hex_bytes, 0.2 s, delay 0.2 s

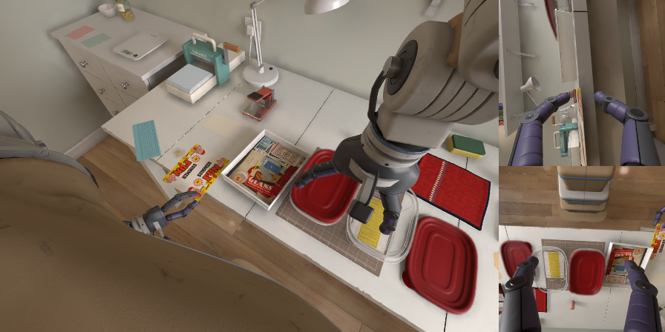R 151 337 150, 0 100 0, -84 0 55, 126, tips 0 -74 146, 0 74 147. L -172 628 292, 81 11 58, -9 99 -7, 36, tips 0 27 146, 0 -26 146. Camera 1388, 0 83 55, 100 0 0

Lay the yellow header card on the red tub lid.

800800800800800800000800800800800800800801806804800800800B70800800800800800800
